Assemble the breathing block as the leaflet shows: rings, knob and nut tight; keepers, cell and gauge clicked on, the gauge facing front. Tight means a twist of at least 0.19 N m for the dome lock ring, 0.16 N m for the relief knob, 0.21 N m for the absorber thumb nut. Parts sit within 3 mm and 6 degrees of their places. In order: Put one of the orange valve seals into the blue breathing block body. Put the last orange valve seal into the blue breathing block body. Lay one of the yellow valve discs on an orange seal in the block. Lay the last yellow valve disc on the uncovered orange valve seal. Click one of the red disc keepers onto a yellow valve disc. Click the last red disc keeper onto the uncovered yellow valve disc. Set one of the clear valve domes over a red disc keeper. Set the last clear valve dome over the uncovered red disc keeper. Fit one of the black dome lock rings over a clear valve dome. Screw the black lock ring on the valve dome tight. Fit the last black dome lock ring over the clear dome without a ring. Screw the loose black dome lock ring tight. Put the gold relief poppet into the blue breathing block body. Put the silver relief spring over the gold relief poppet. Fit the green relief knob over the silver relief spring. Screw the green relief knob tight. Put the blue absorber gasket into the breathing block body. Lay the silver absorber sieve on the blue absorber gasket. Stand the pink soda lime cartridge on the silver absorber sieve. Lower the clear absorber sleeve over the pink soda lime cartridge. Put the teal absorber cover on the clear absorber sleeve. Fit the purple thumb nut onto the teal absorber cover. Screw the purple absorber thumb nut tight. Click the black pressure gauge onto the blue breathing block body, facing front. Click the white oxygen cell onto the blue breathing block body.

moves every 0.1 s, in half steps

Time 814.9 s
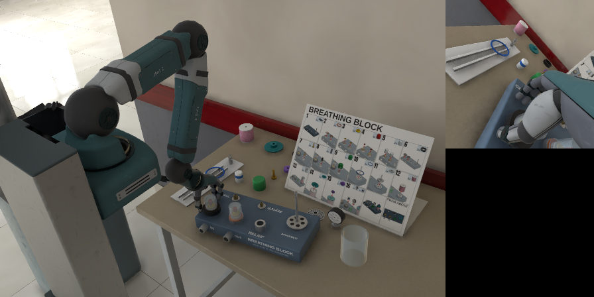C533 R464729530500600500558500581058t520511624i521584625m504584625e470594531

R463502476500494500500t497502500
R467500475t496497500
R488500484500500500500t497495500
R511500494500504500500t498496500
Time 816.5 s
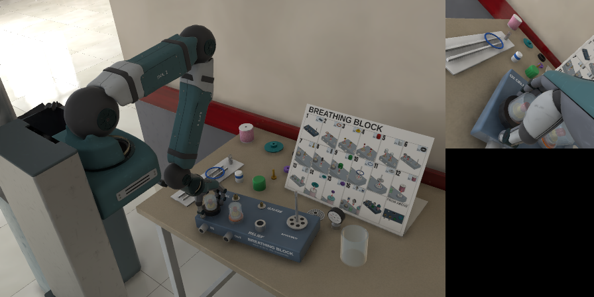C533 R468729524503600500562499578063t515507625i520588625m503583624e475597528

R506500503494484489500m501502500
R500500502492478487500m501504501
R498500502492476485500
R498500502492474485500m500503501
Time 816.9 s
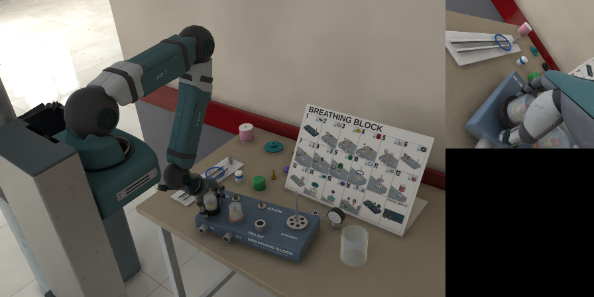C533 R468729524512599496551497586065t515507625i521588625m504586625e474597528

R498500502493474483500
R496500501493474481500m500501500
R496500501493474481500
R496500499495476481500
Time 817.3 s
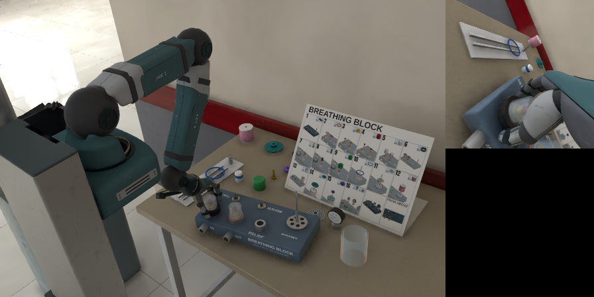C533 R468728524528596495530496595066t515507625i521588625m504587625e472599530

R496502499495476481500
R496502499497480481500
R498500500498484486500
R498500500499492492500
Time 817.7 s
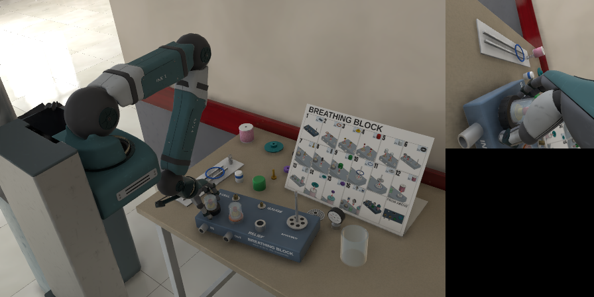C533 R467729524540592497517496599066t515507625i521588625m504588625e471603531

hold
hold
Rt500505500i500494500m500494500
R500498502t500502500i500499500m500499500
Rt500508500i500495500m500497500
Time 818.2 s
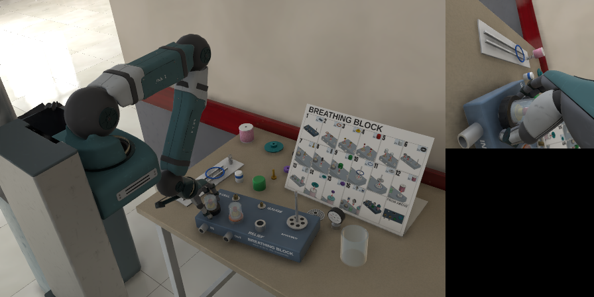C533 R467729524540591498516495599060t515509625i521584625m504584626e471603531

Rt500504500i500495500m500495500
R500500500499502504500t500499500i500495500m500495500
R500500500501506506500i500495500m500495500
R502500500501510508500t500504500i500498500m500499500
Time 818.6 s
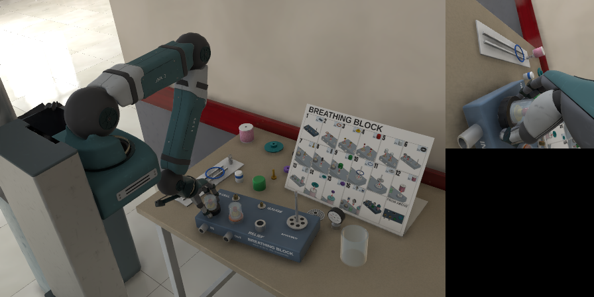C533 R467728524538592497518496598055t515509625i521580625m504580626e471602531

R502500498500512510500t501512499i500494499m500498499
R502498498502512510500t501519498i500490499m500496499
R502498500502512510500t502518498i500489499
R502498500502512510500t503520497i499486498m500494499
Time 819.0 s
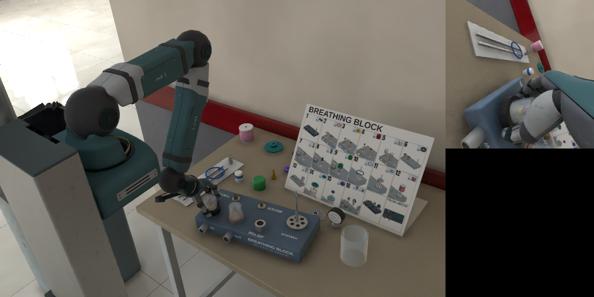C533 R467729524531595495527496596051t513513624i521579625m504578625e472600531

R502498500503512509500i499486498
R504498499503512509500t505520497
R504498499502512510500t506520497
R504498499502514510500
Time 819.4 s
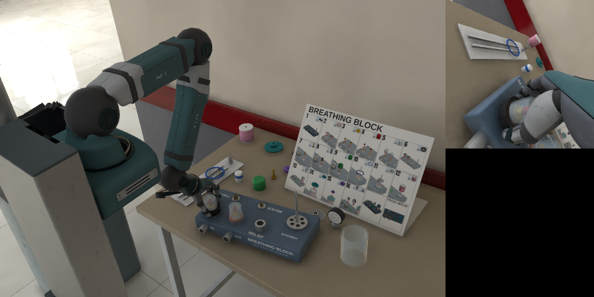C533 R467729524524597495535496594050t512512624i521578625m504577625e472599530

R504498499502514510500
R504498499503514509500t508519497i499488498m500496499
R504498499503514509500
R505498497503514509500
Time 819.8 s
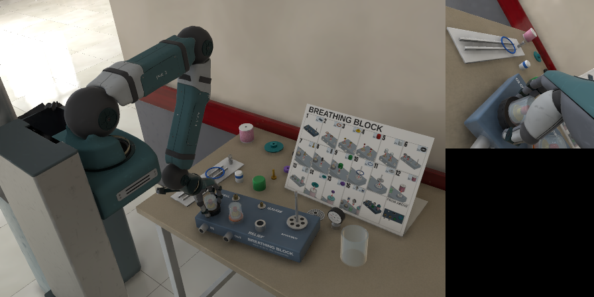C533 R467729524517598495544497590050t512512624i521578625m504577624e473597529

R505498497503514509500t509519498
R505498497503514509500
R505498497505514509500m500497500
R503500496505514509500t509519498i499489498
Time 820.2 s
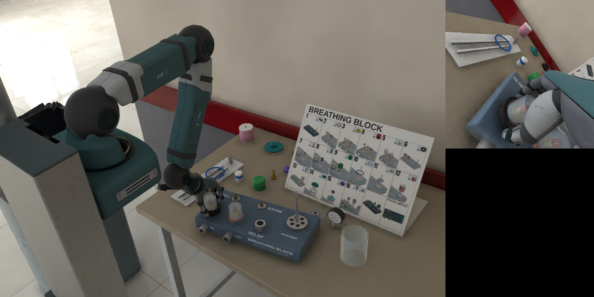C533 R468729524511599497552497586051t512512624i521578625m504577624e474597529

R503500496505516509500
R505500497505516509500
R505500497505514509500t511518498
R503500496505514509500
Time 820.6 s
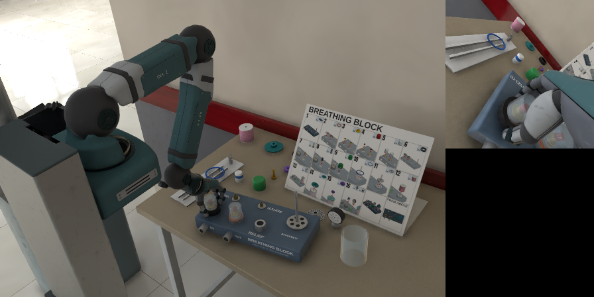C533 R468729524505600499560498580051t512512624i521578625m504577625e475596528

R503500496505516509500
R503500496505516509500
R503500496505514507500
R503500494505514507500
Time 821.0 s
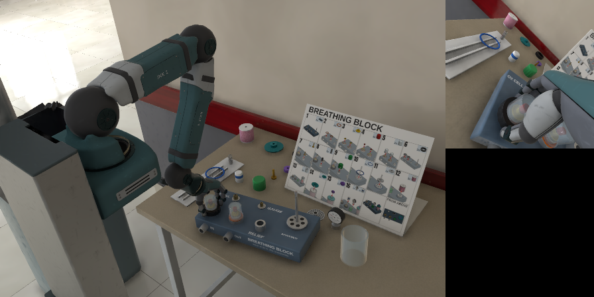C533 R467729524500600502566499575051t516512624i522578625m504578625e476596527

R503500494505516507500
R503500494507516507500
R503500494507516507500
R505500495505516507500
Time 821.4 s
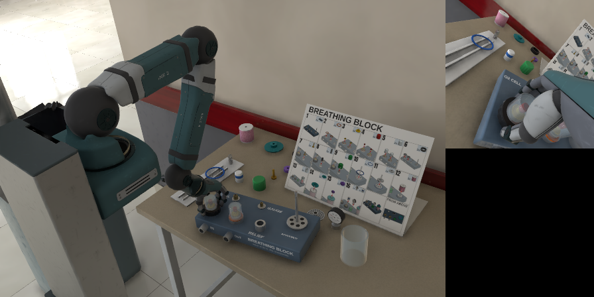C533 R467729524495600507574499567050t515513624i522579625m504579625e476597527

R505500495505514507500i498488498m500494499
R503500494507514505500
R503500494507516505500
R505500495507516507500
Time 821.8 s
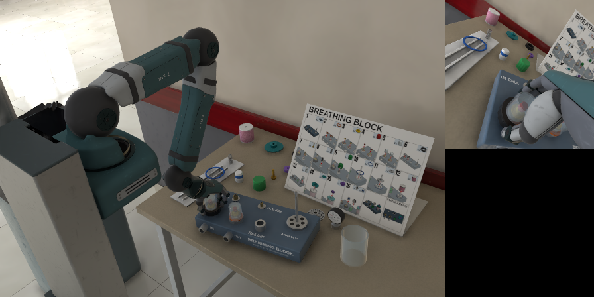C533 R467729524491599513580500560050t514513624i522578625m504578625e477598526

R505500495507516507500
R503500494507514505500
R503500494507514505500t510515498m500495499
R503502492507516505500i498489498
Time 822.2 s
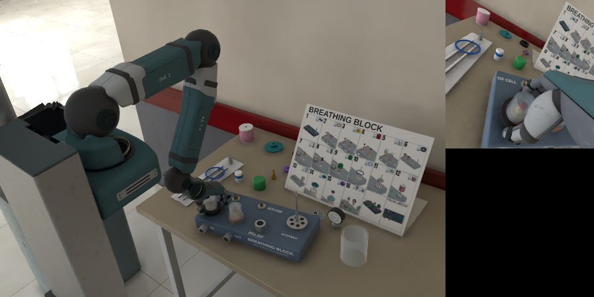C533 R467729524488598518585500553050t512513624i522578625m504579625e478599526

R505502493507516505500i498489499
R505500493507514505500
R503500494506512503500t512516498
R503500494504508503500
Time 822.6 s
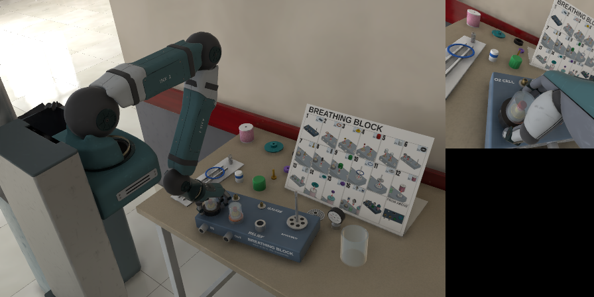C533 R467729524487596524589501546050t512513624i522579626m504579625e478601525

hold
hold
Rt502508499i499494499m500497499
Rt493499500i500501500m501500500
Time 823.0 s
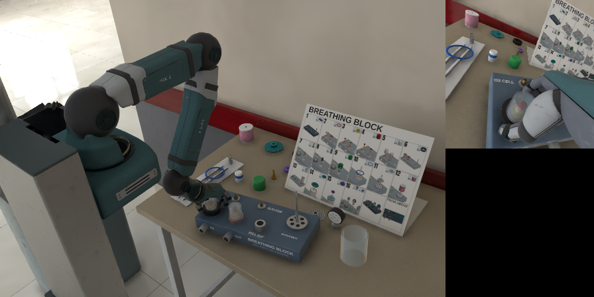C533 R467729524487596525589501545050t519514624i521578626m504579625e478601525

Rt493497500i500503500m500502500
Rt494496500i500505500m500504500
Rt497492500i500509500m499509500
R502500498i500508500
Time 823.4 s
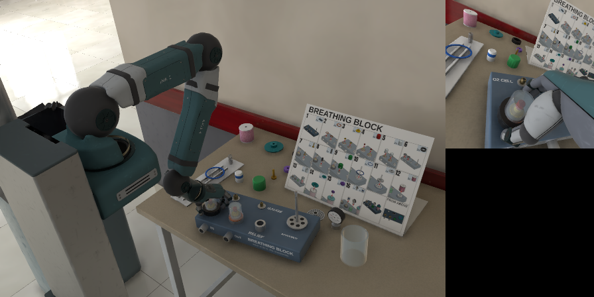C533 R468729523487596525590501544057t513510624i522583626m504582625e479601525

Rt501495500i500505500m500505500
Rt502499500m500501500
R502498500i499499500
R500492500
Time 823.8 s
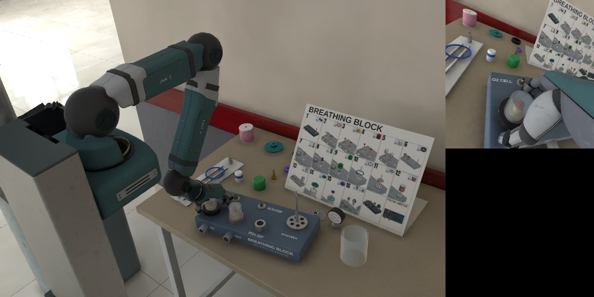C533 R468728523487596525590501544069t514505624i521589626m504589625e479601525

R500486500498498500500t501500500i499500500
R500482500496492497500m500501500
R498476500493486495500t501498500i500502500m500502500
R500468502489482492500
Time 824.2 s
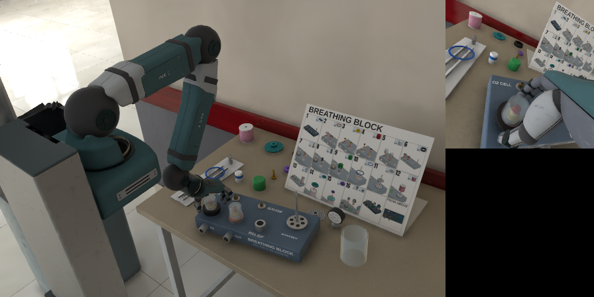C533 R468725523488597521588500548069t515505624i521589626m504589625e478596525

R499464504487478492500t500498500i500502500m500502500
R501464506487476490500
R501466506487476490500t500499500
R505466509487476490500
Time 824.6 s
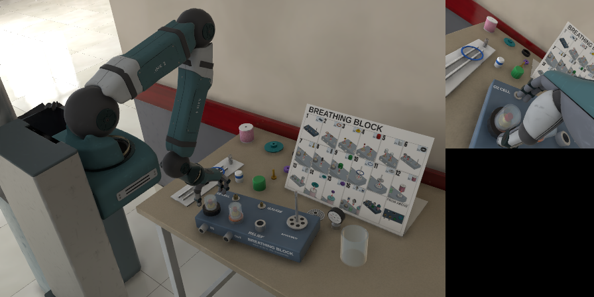C533 R468716524493599509577499564073t515503624i521591626m504591625e476585524

R508470511488476488500
R514474516488476488500
R521480523488476488500
R531484533490476486500
